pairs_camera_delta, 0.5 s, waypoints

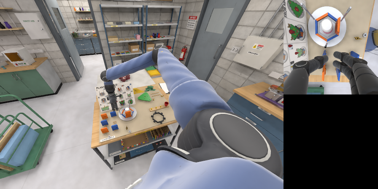R -266 136 957, 1 77 63, 29 60 -74, 14, tips 0 -19 176, 15 17 178, -15 17 178. Base. Camera 1760, 0 -76 -65

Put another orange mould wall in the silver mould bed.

position x=-124 y=+20 z=+0 rotation rx=+1.6 ry=-0.1 rz=+0.9 thumb thumb_x=+0 thumb_y=+0 thumb_z=+0 index index_x=+0 index_y=+0 index_z=+0 middle middle_x=+0 middle_y=+0 middle_z=+0 | base forward=+0 left=+0 turn_left=+0.0
